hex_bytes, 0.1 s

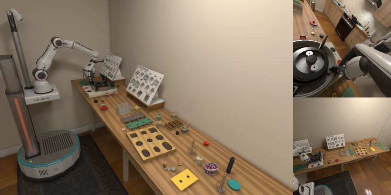R -608 617 1796, 0 100 -6, -33 -6 -94, 0, tips 23 56 176, 27 78 178, 9 64 89, -15 61 79, -31 59 72. Base. Camera 748, 2 41 91, 100 -5 0

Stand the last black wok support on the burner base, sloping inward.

8027FF7F1800800800FFF7EC7B98157F184B817800800800800800800800800800800800800
